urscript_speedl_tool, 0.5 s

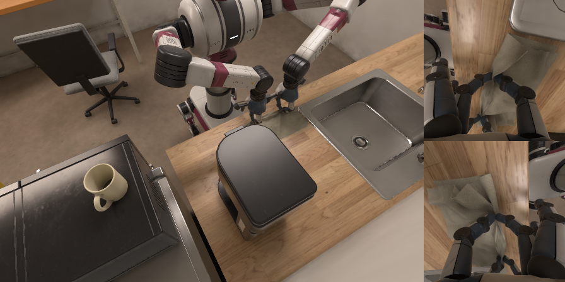R 147 781 568, 2 100 -3, -32 4 95, 0, tips 0 -7 145, 23 77 145, 0 9 146, -23 77 145. L 282 781 625, 1 100 -3, 54 -3 -84, 0, tips 0 9 145, 23 -86 142, 0 -9 146, -23 -78 145. Camera 1723, -4 86 51, 100 5 0

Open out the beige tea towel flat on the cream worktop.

speedl(in_tool([0.001, 0.015, 0.014, -0.04, 0.02, -0.02]), a=5) # right
rq_move(170) # right
set_thumb([0.000, -0.071, 0.013]) # right
set_index([0.000, 0.044, -0.027]) # right
set_middle([0.000, 0.078, 0.019]) # right
set_ring([0.000, 0.049, -0.030]) # right
speedl(in_tool([0.001, -0.013, 0.015, 0.05, 0.00, 0.04]), a=5) # left
rq_move(170) # left
set_thumb([0.000, 0.071, 0.014]) # left
set_index([0.000, -0.025, -0.018]) # left
set_middle([0.000, -0.082, 0.021]) # left
set_ring([0.000, -0.044, -0.028]) # left
